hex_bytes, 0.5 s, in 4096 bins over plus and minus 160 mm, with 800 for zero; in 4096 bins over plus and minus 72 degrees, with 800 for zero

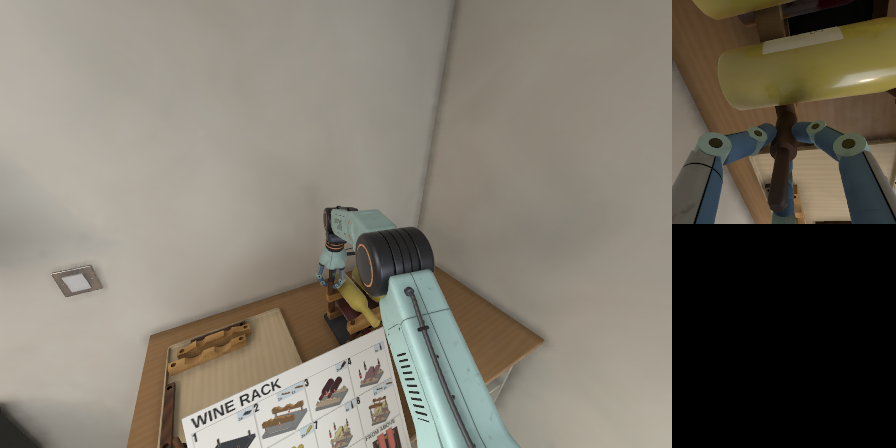R -17 557 672, -8 99 7, -23 5 -97, 18, tips 0 -17 147, 15 8 148, -16 8 148. Base. Camera 743, 0 44 90, 100 0 0

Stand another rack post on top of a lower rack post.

80E801847800800800F668007A582F8D085C870748858867800800800
